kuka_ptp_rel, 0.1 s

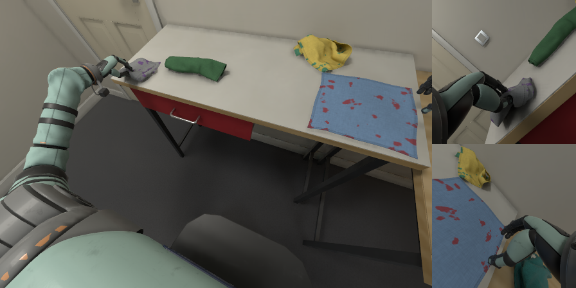R joints 64 60 -28 95 81 -96 66, 639 -285 914, 2 0 -100, 100 0 2, 50, tips 12 8 105, 18 70 106, 3 71 105. L joints 4 57 34 89 95 -49 -15, 523 599 883, 55 0 -84, -84 1 -55, 0, tips 15 -37 102, 19 -49 105, 3 -46 104. Torso joints 155. Base. Head 25 48. Camera 187 34 1248, 40 28 -87, 41 -91 -10

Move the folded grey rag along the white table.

R: GRIP(50.2)
L: PTP_REL {A1 -1.23, A2 -1.57, A3 1.00, A4 1.27, A5 0.29, A6 0.68, A7 -1.39}
